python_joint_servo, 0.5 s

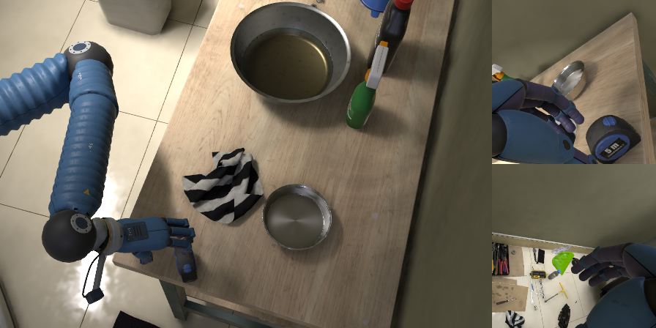R joints 111 18 -73 102 -112 102 -102, 689 103 1106, 0 0 -100, 100 0 0, 116, tips 15 -27 139, 23 111 142, 6 111 142, -11 111 137. L joints -52 74 83 130 45 -114 83, 415 735 980, 3 18 -98, -20 -96 -19, 66, tips 15 0 143, 23 -82 142, 6 -82 142, -10 -83 137. Torso joints 224. Camera 746 693 2107, -35 22 -91, 47 88 4
right.servo_j([1.945, 0.307, -1.281, 1.775, -1.953, 1.786, -1.777])
right.gripper.move(0.116)
right.move_thumb(0.015, -0.027, 0.139)
right.move_index(0.023, 0.111, 0.142)
right.move_middle(0.006, 0.111, 0.142)
right.move_ring(-0.011, 0.111, 0.137)
left.servo_j([-0.904, 1.291, 1.448, 2.261, 0.793, -1.988, 1.442])
left.gripper.move(0.066)
left.move_thumb(0.015, 0.000, 0.143)
left.move_index(0.023, -0.082, 0.142)
left.move_middle(0.006, -0.082, 0.142)
left.move_ring(-0.010, -0.083, 0.137)
torso.move(0.224)

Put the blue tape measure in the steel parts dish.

right.servo_j([1.944, 0.308, -1.281, 1.776, -1.953, 1.786, -1.776])
left.servo_j([-0.853, 1.277, 1.286, 2.254, 0.571, -1.912, 1.447])
left.gripper.move(0.055)
left.move_thumb(0.015, -0.006, 0.143)
left.move_index(0.023, -0.076, 0.142)
left.move_middle(0.006, -0.076, 0.142)
left.move_ring(-0.010, -0.077, 0.137)
